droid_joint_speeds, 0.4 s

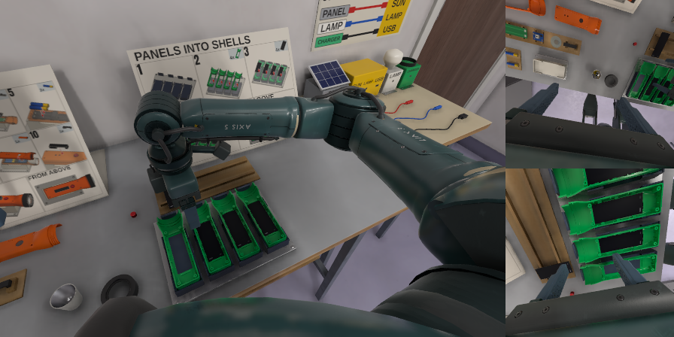R joints 73 23 -79 101 -104 97 -15, 424 -47 67, -1 0 -100, -100 -1 1, 82. L joints 118 56 -96 119 -68 97 -116, 367 216 244, 0 0 -100, 0 -100 0, 110. Torso joints 367. Base. Head -26 46. Camera 102 -36 476, 63 -31 -72, -44 -90 0

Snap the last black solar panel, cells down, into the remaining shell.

[0.12, -0.40, -0.02, -1.00, -0.02, -0.13, -0.62, 0.11, 0.00, 0.00, 0.00, 0.00, 0.00, 0.00, 0.00, 0.00, 0.000, 0.000, 0.000, 0.000, 0.00, 0.00]
